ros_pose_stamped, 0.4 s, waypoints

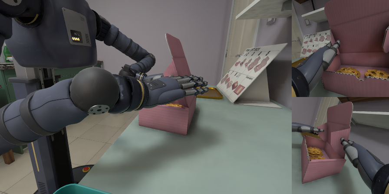R 477 -133 877, 28 59 -76, 63 48 61, 30, tips 54 104 75, 26 144 96, 4 153 102, -18 145 98, -40 124 85. L 470 61 863, 67 -34 -66, -74 -35 -57, 30, tips 56 -104 74, 27 -144 95, 5 -153 102, -18 -144 98, -39 -120 89. Base. Camera 496 -507 1011, -22 94 -27, 97 24 1
right_pose: {position: {x: 0.4766, y: -0.1328, z: 0.8769}, orientation: {x: 0.371, y: 0.860, z: 0.349, w: 0.009}}
right_gripper: {position: 0.0302}
right_thumb: {thumb_x: 0.0540, thumb_y: 0.1037, thumb_z: 0.0750}
right_index: {index_x: 0.0261, index_y: 0.1443, index_z: 0.0962}
right_middle: {middle_x: 0.0044, middle_y: 0.1535, middle_z: 0.1020}
right_ring: {ring_x: -0.0176, ring_y: 0.1448, ring_z: 0.0975}
right_little: {little_x: -0.0398, little_y: 0.1237, little_z: 0.0846}
left_pose: {position: {x: 0.4704, y: 0.0613, z: 0.8627}, orientation: {x: -0.715, y: 0.565, z: -0.405, w: 0.081}}
left_gripper: {position: 0.0300}
left_thumb: {thumb_x: 0.0558, thumb_y: -0.1037, thumb_z: 0.0742}
left_index: {index_x: 0.0272, index_y: -0.1443, index_z: 0.0954}
left_middle: {middle_x: 0.0045, middle_y: -0.1530, middle_z: 0.1020}
left_ring: {ring_x: -0.0175, ring_y: -0.1444, ring_z: 0.0977}
left_little: {little_x: -0.0392, little_y: -0.1202, little_z: 0.0887}
base: {forward: 0.0000, left: 0.0000, turn_left: 0.000}

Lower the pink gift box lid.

right_pose: {position: {x: 0.4762, y: -0.1301, z: 0.8722}, orientation: {x: 0.369, y: 0.866, z: 0.337, w: 0.011}}
right_gripper: {position: 0.0276}
right_thumb: {thumb_x: 0.0499, thumb_y: 0.1052, thumb_z: 0.0746}
right_index: {index_x: 0.0292, index_y: 0.1412, index_z: 0.0985}
right_middle: {middle_x: 0.0045, middle_y: 0.1535, middle_z: 0.1019}
right_ring: {ring_x: -0.0177, ring_y: 0.1445, ring_z: 0.0979}
right_little: {little_x: -0.0399, little_y: 0.1249, little_z: 0.0835}
left_pose: {position: {x: 0.4706, y: 0.0582, z: 0.8593}, orientation: {x: -0.711, y: 0.576, z: -0.395, w: 0.083}}
left_gripper: {position: 0.0150}
left_thumb: {thumb_x: 0.0554, thumb_y: -0.1041, thumb_z: 0.0743}
left_index: {index_x: 0.0323, index_y: -0.1345, index_z: 0.1052}
left_ring: {ring_x: -0.0175, ring_y: -0.1445, ring_z: 0.0976}
left_little: {little_x: -0.0399, little_y: -0.1229, little_z: 0.0852}
base: {forward: 0.0002, left: 0.0000, turn_left: 0.000}
